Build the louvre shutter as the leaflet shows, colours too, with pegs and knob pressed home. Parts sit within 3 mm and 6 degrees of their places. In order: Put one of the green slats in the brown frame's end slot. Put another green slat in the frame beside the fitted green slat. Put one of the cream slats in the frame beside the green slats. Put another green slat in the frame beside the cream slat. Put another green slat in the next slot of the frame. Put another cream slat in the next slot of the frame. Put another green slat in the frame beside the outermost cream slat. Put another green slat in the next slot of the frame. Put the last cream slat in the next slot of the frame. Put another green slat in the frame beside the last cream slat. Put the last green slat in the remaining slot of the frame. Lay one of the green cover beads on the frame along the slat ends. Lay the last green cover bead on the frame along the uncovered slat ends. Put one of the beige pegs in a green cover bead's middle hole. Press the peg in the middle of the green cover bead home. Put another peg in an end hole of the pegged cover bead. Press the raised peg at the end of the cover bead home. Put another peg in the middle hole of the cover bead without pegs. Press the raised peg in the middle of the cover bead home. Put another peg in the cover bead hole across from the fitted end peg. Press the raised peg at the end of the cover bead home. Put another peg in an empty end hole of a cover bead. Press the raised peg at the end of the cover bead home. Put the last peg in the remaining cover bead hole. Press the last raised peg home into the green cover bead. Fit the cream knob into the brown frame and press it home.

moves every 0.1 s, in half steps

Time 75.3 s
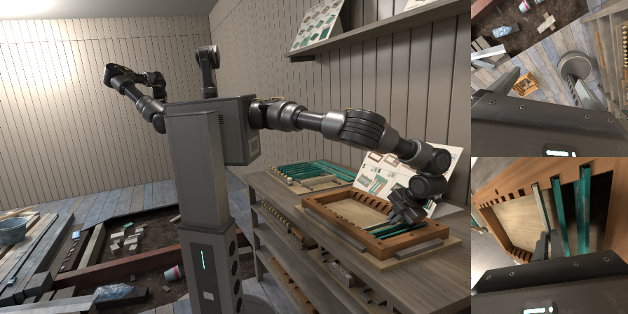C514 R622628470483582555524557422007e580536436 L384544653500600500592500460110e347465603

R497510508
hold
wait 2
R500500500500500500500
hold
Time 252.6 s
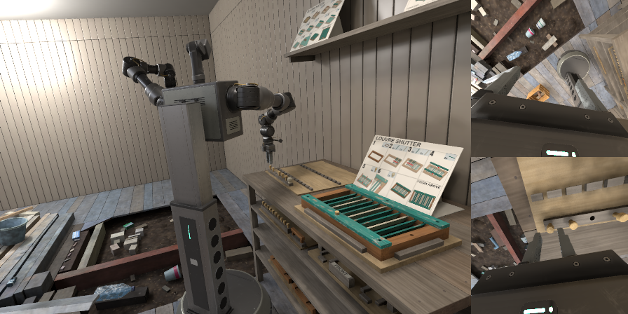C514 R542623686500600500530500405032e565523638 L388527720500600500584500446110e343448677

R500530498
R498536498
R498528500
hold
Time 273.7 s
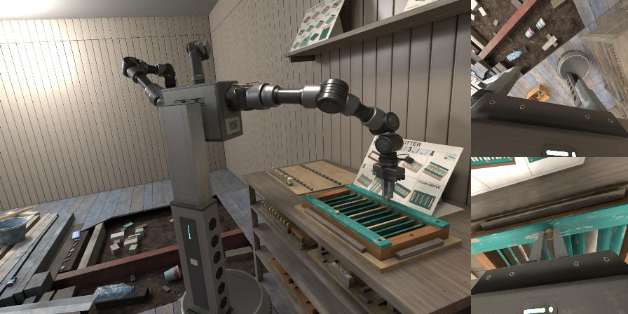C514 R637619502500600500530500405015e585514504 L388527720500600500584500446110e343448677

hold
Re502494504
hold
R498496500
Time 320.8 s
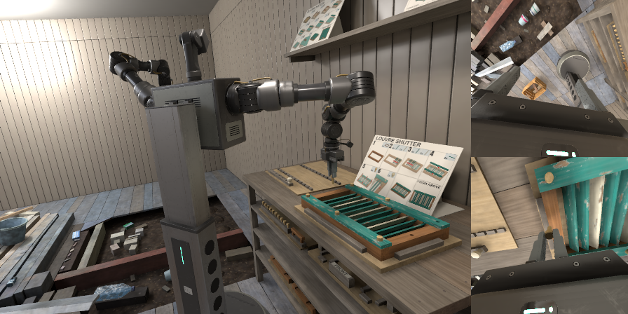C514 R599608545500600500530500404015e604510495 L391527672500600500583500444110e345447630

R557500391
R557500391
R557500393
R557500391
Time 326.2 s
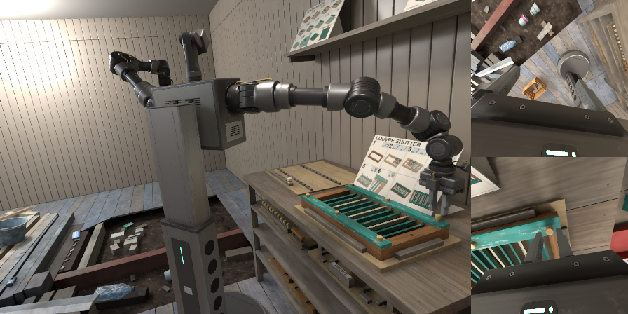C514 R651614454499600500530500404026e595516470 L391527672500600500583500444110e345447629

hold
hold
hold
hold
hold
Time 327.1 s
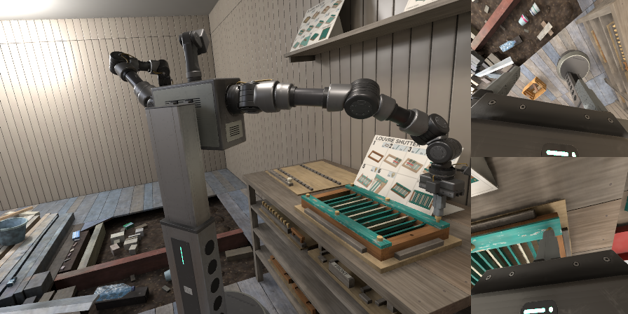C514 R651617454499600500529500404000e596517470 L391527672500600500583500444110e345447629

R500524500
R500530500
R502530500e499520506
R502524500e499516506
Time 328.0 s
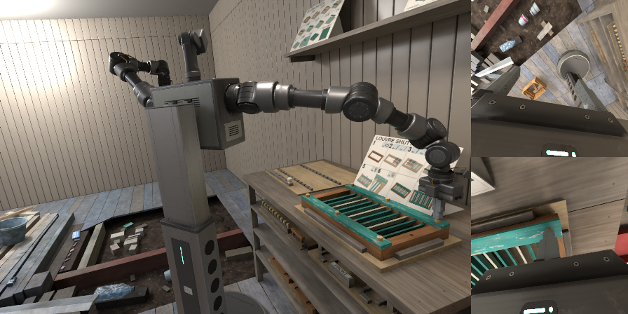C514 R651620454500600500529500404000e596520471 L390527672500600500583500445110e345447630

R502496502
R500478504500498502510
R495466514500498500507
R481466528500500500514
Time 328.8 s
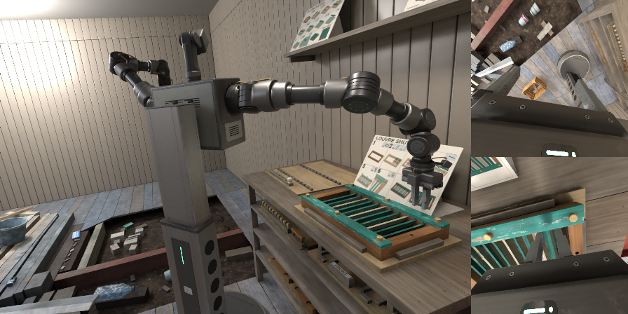C514 R643614468500600499530499405025e591511461 L391527672500600500583500444110e345447630

R441504607502500502500
R439504608500500502507
R437502610500500500500
R437500608
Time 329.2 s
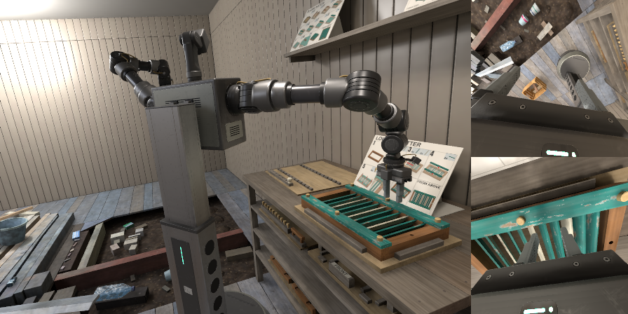C514 R631615489500600499530499405044e590510460 L391527672500600500583500445110e345447630

R439500608
R439502608
R439502608
R439502606
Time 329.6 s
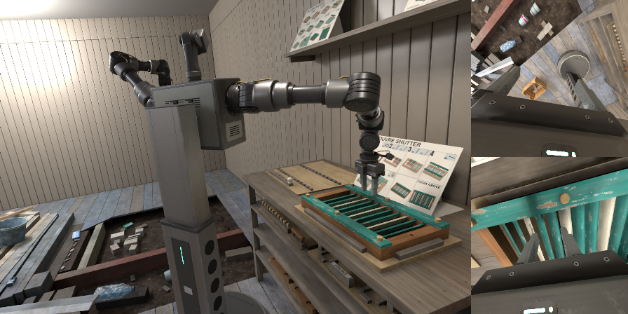C514 R619615510500600499530499405044e594512466 L391527672500600500583500444110e345447630

R439500608e532510561
R437500608e535508574
R439498610
R439500608
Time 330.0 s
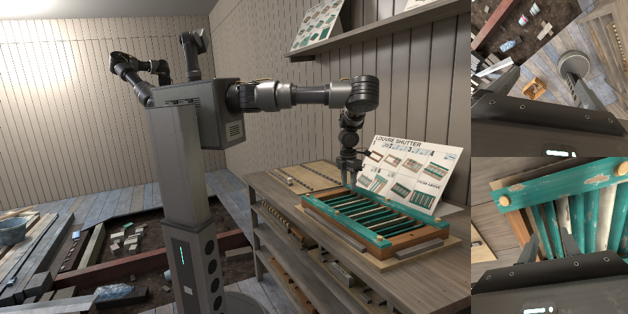C514 R609615528500600500530500405044e600514480 L391527672500600500583500444110e345447630

R439500606
R439502606
R439500606
R439500606e515508614
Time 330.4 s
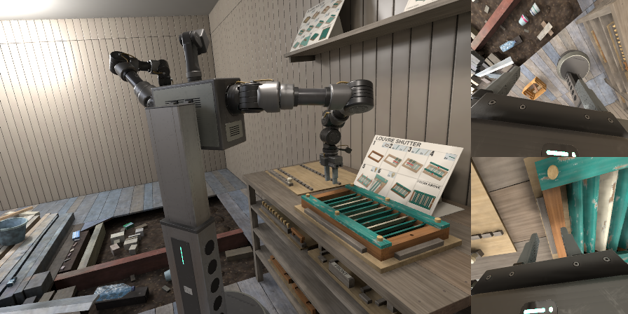C514 R595615551500600500530500405044e605517499 L391527672500600500583500444110e345447630

R439500608
R439500608
R439498606
R439500606
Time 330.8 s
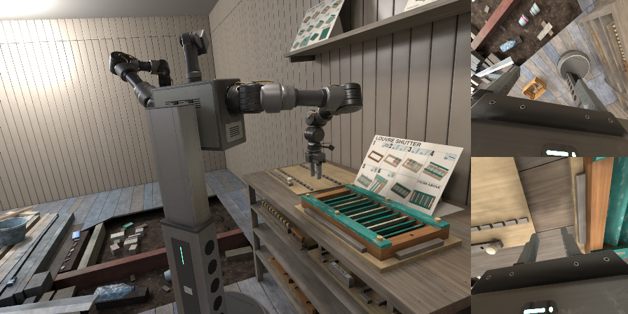C514 R583615572500600500530500404044e605519523 L391527672500600500583500445110e346448629

R439500606
R439500608
R439498608
R439500606e455506612
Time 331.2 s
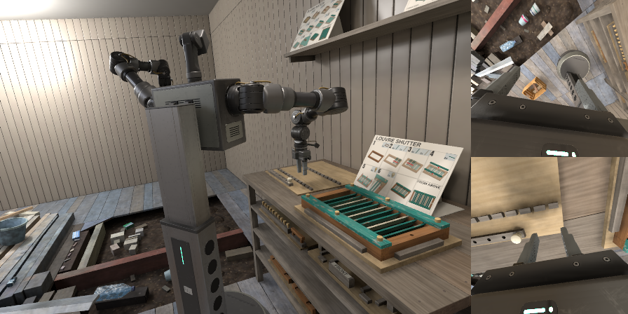C514 R572615593500600499530500405044e599522546 L391527672500600500583500444110e346448629

R442506599e452506602
R449514589e451508590
R461528564
R474536544
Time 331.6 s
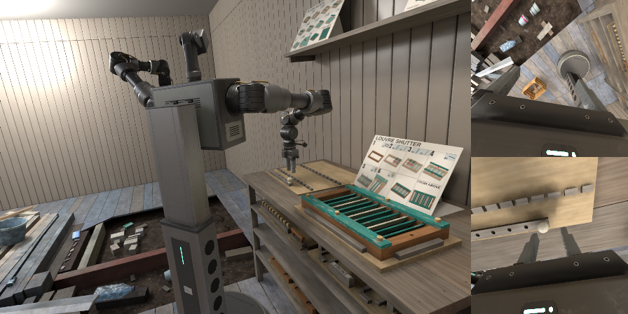C514 R561617610500600499530500405044e590523563 L391527672500600500583500444110e345447629

R488536521
R497526510
R500516502
R500510498
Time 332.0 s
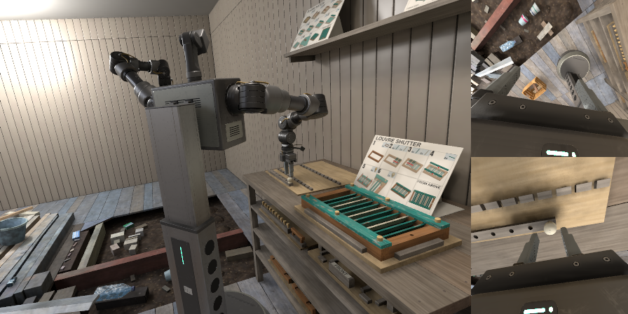C514 R560623613500600500530500405044e587527566 L391527672500600500583500444110e345447629

hold
hold
hold
R502514500
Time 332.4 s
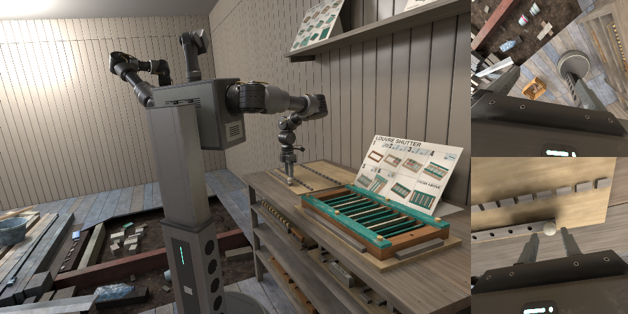C514 R560624613500600500530500405044e587528566 L391527672500600500583500444110e345447629

R502530500
R502536498
R502528498
R502516498
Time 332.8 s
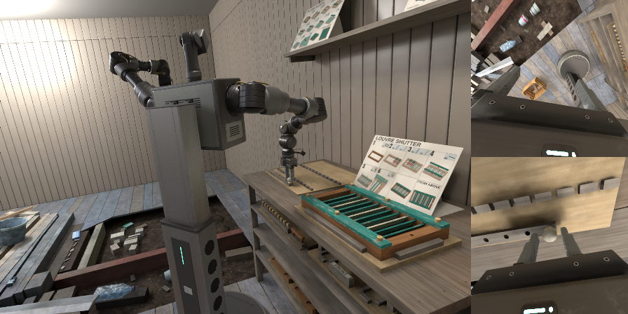C514 R560630613500600500530500405044e586531566 L391527672500600500583500444110e345447629

hold
hold
R500498500500500500460
R500500500500500500460
R500500500500500500460
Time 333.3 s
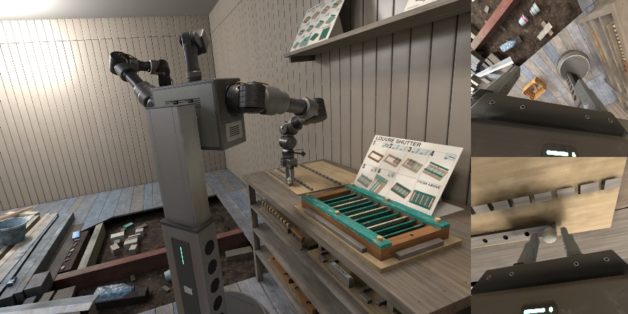C514 R560630613500600500530500405044e585532566 L391527672500600500583500444110e345447629

R500500500500500500463
hold
hold
R500496500
R500476500
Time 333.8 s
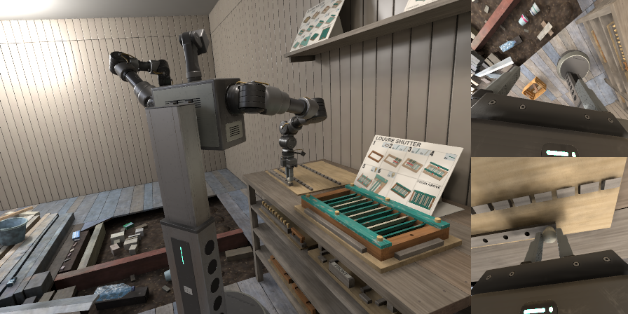C514 R560630613500600500530500405027e585532566 L391527672500600500583500444110e345447629

R500450500
R502418496
R505400488e523426488
R515408467e531418475
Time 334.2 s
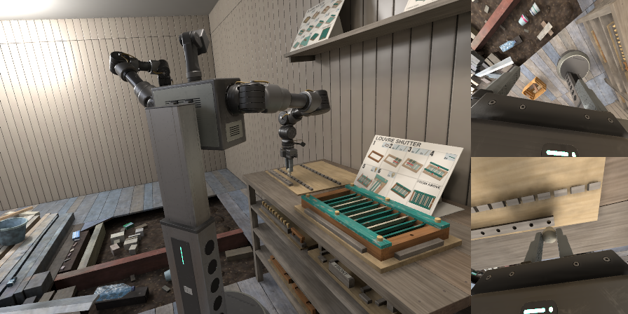C514 R561616612500600500530500405027e589523565 L391527672500600500583500444110e345447629

R528436441e539434450
R543468414
R553488397
R560500385
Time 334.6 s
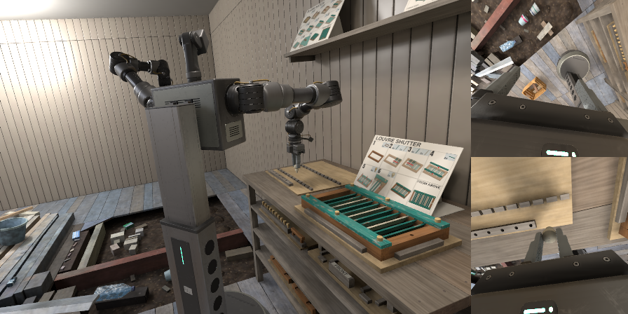C514 R568608598500600500530500405027e597514551 L391527672500600500583500444110e345448629

R558500385
R558500385
R553500389
R556500387e519488371
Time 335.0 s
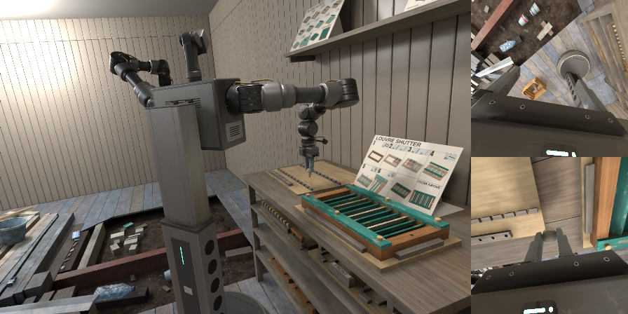C514 R580608574500600500530500405027e605514527 L391527672500600500583500444110e345448629

R555500389
R558500385
R554502387
R552500387
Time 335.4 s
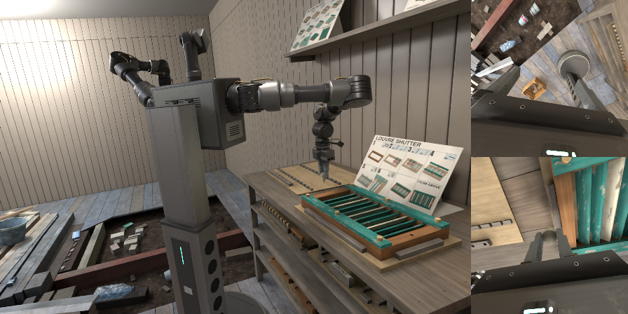C514 R590608554500600500530500405027e605512502 L391527672500600500583500444110e345447630

R548500384
R544500384
R540500381
R534498379
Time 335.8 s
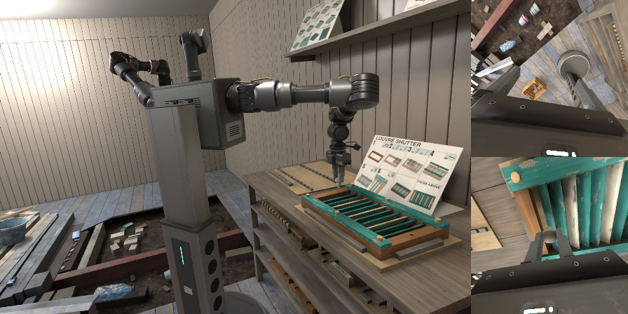C514 R600608529500600500530500405027e599512478 L391527672500600500583500444110e345447630

R526498378
R521500375
R515500375
R515500375e429494406
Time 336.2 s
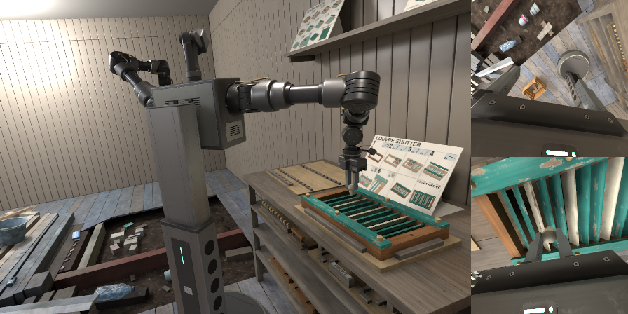C514 R604608505500600500530500405027e588510457 L391527672500600500583500444110e345447630

R514500377e426498414
R518500377
R523500376
R526500376
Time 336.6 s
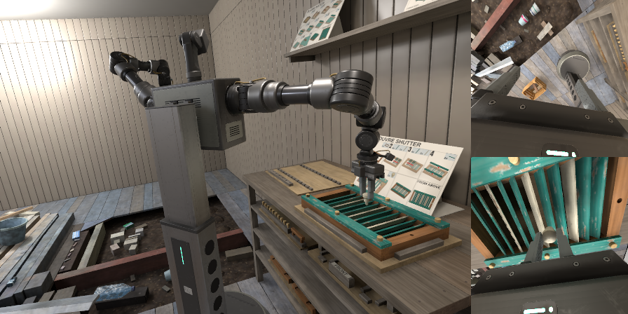C514 R607608484499600500530500405027e575509442 L391527672500600500583500445110e345447629

R530500378
R536500381e467494471
R540500381e476498479
R539502387e489496491
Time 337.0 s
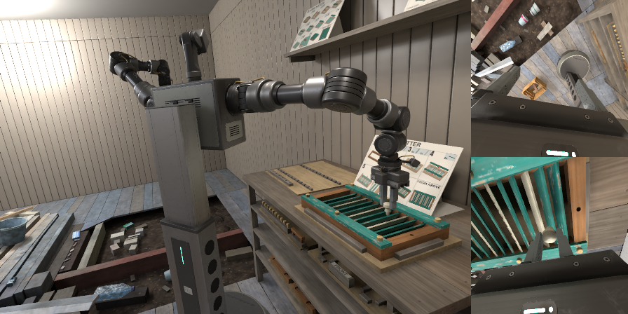C514 R614608461500600500530500405027e568508436 L391527672500600500583500444110e345447630

R537506393e500494498
R528516416e506506505
R520524442e509512509
R509526473
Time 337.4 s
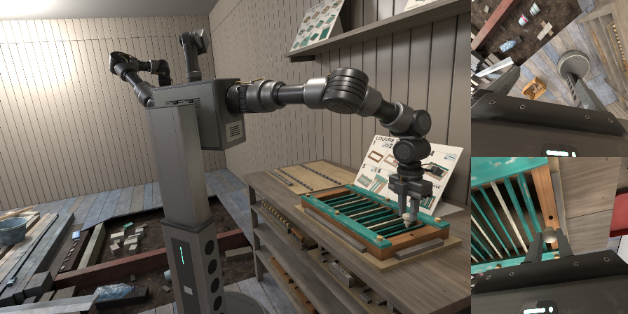C514 R620611443500600500530500405027e568508437 L391527672500600500583500444110e345447629

R503524488
R500516498
R500510500
hold
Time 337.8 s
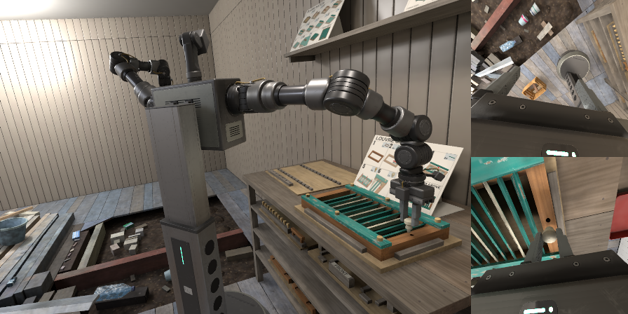C514 R620614442500600500530500405027e570509438 L391527672500600500583500444110e345447629

hold
hold
R510502503
R518504506
R520506506
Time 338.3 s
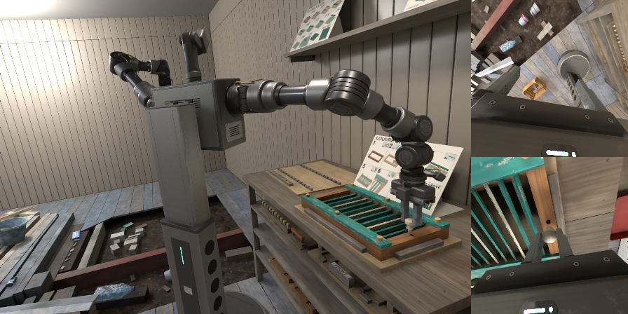C514 R621615442500600500530500405027e571510439 L391527672500600500583500444110e345447629

R514508505
R508510503
R504510502
R500510500
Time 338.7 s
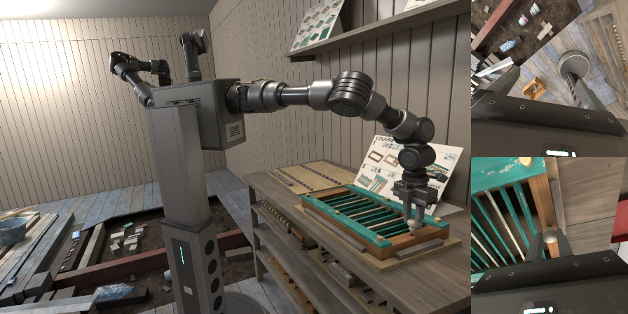C514 R624617443500600500530500405027e574511441 L391527672500600500583500444110e345447629

R500508498
R500508500
R500510500
hold
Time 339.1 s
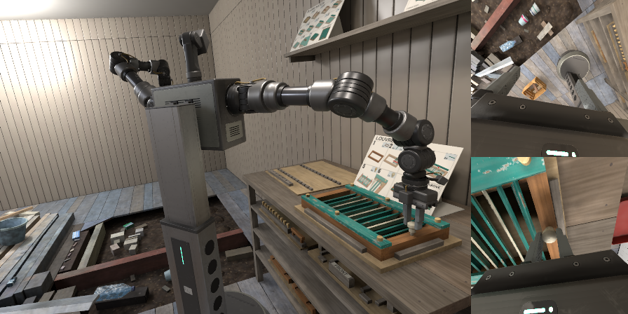C514 R624618443500600500530500405027e574511441 L391527672500600500583500444110e345447629

hold
hold
R500508500
R500514500
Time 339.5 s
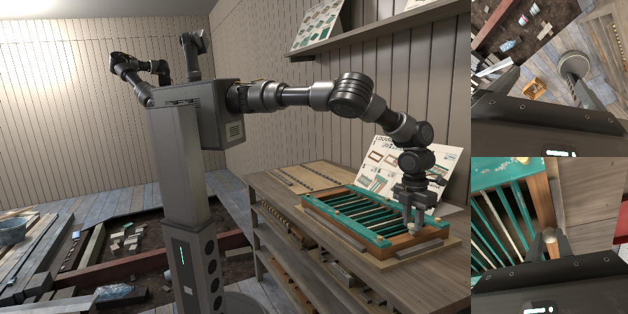C514 R624620443500600500530500405027e574512442 L391527672500600500583500444110e345447629

R500520500
R500520500
R500518500
R500520500
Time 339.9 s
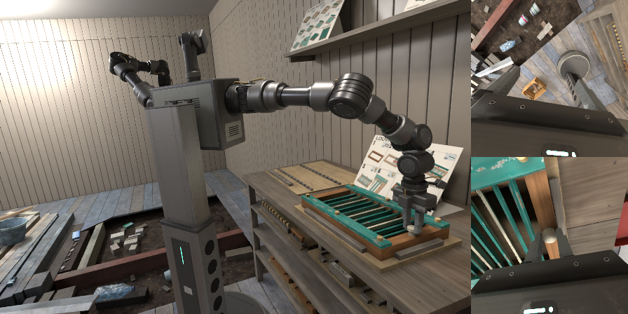C514 R623621443501600500530499405027e576512443 L390527672500600500583500444110e345447629

hold
hold
R500508500
R500496500
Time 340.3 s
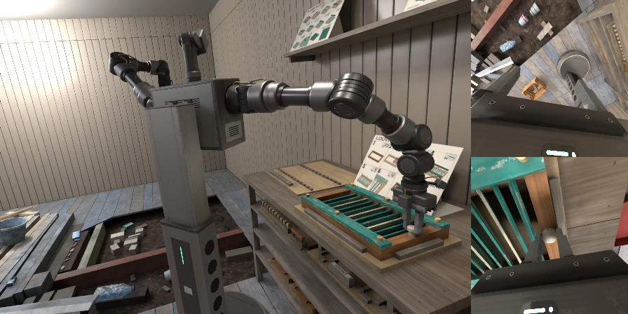C514 R623621443500600499530499405027e575512443 L391527672500600500583500444110e345448629

R500494500
hold
hold
hold
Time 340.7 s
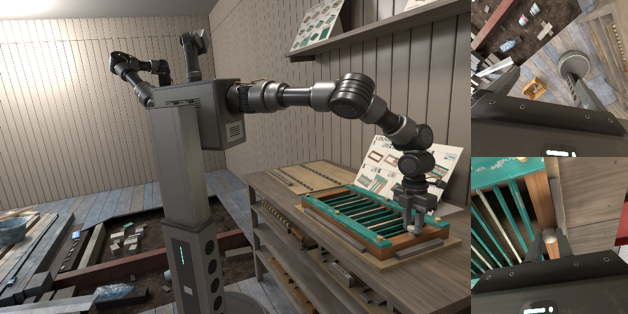C514 R624621443500600500530500405027e575512442 L391527671500600500583500445110e345447629

hold
R500496500
R500498500500500500513
hold
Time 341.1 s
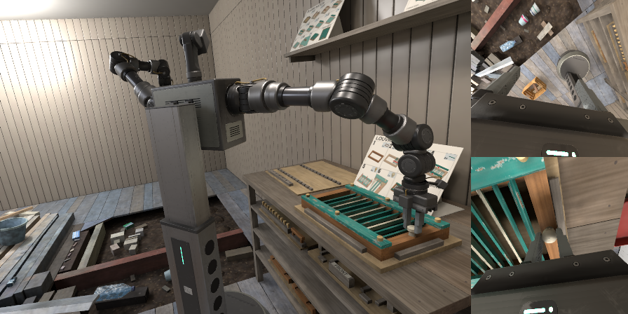C514 R624621443500600500530500405029e575512443 L391527672500600500583500445110e345447629

hold
R500502500
R500500500
R498482502
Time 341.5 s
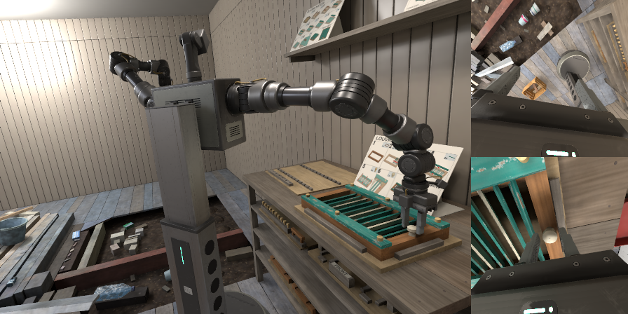C514 R624621443499600500530500405040e576512443 L391527672500600500583500444110e345447629

R489458505500500500507e474488477
R470434517
R451422529500500500508
R436420540
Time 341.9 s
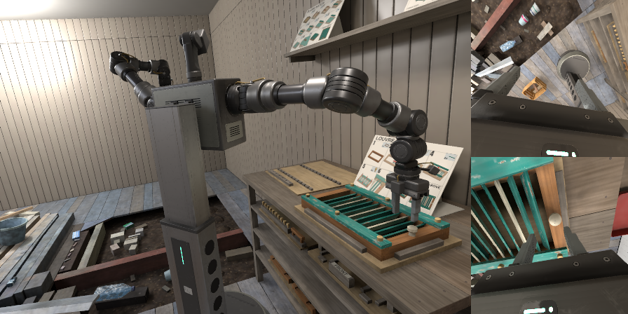C514 R619611446500600500530500405055e568508436 L391527672500600500583500444110e346447629

R431424543502500500504
R438438540e447480469
R451450531e460476478
R468468523e479478490
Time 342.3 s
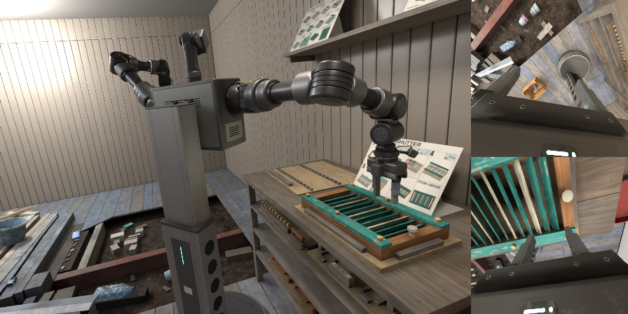C514 R606597454500600500530500405059e558502430 L391527672500600500583500445110e345447629

R480482514500500502500
R491494507
hold
R498500500
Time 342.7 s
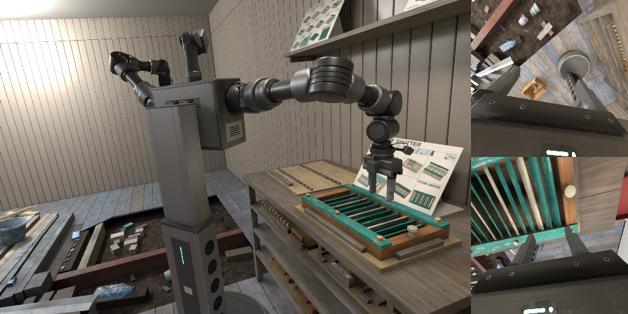C514 R605595455500600500530500405059e556500429 L391527672500600500583500444110e345447629

hold
hold
hold
hold
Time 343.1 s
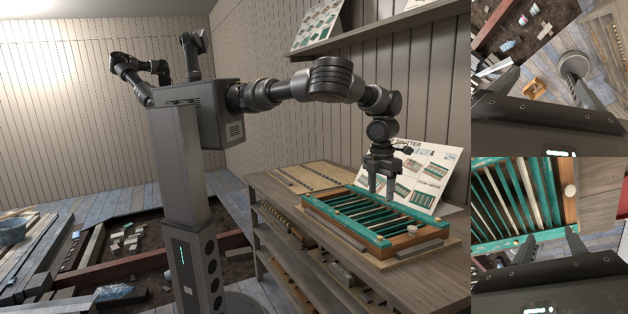C514 R604595455500600500530500405059e556500429 L391527672500600500583500444110e345447629

hold
hold
hold
hold
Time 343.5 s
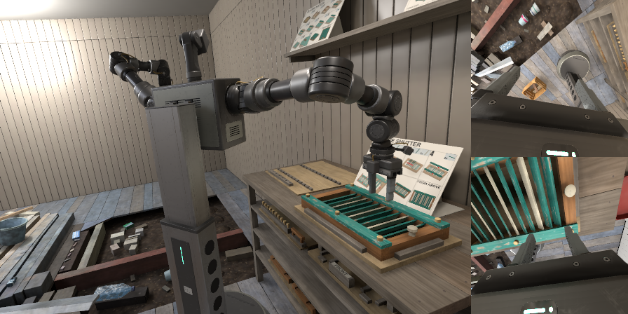C514 R604595455500600500530500405059e556500429 L391527672500600500583500444110e345447629

done
